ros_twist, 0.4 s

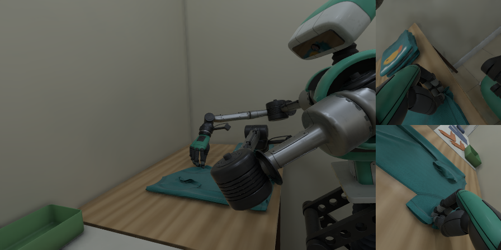R 567 -180 818, 4 4 -100, 10 99 5, 0, tips 15 48 121, 23 55 126, 4 54 125, -13 48 122, -28 50 109. L 278 -94 815, 0 2 -100, 11 99 2, 0, tips 16 -42 122, 21 -57 125, 4 -57 125, -13 -53 122, -28 -55 109. Base. Camera 205 773 1160, 40 -90 -15, -92 -40 -6

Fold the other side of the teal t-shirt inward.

right_twist: {linear: {x: 0.002, y: 0.034, z: 0.033}, angular: {x: -0.04, y: -0.03, z: 0.00}}
right_gripper: {position: 0.000}
right_thumb: {thumb_x: 0.000, thumb_y: 0.000, thumb_z: 0.000}
right_index: {index_x: 0.000, index_y: 0.000, index_z: 0.000}
right_middle: {middle_x: 0.000, middle_y: 0.000, middle_z: 0.000}
right_ring: {ring_x: 0.000, ring_y: 0.000, ring_z: 0.000}
right_little: {little_x: 0.000, little_y: 0.000, little_z: 0.000}
left_twist: {linear: {x: -0.002, y: 0.016, z: 0.022}, angular: {x: -0.06, y: 0.01, z: 0.00}}
left_gripper: {position: 0.000}
left_thumb: {thumb_x: 0.001, thumb_y: -0.003, thumb_z: 0.000}
left_index: {index_x: 0.000, index_y: 0.000, index_z: 0.000}
left_middle: {middle_x: 0.000, middle_y: 0.000, middle_z: 0.000}
left_ring: {ring_x: 0.000, ring_y: 0.000, ring_z: 0.000}
left_little: {little_x: 0.000, little_y: 0.000, little_z: 0.000}
cmd_vel: {linear: {x: 0.000, y: 0.000}, angular: {z: 0.000}}
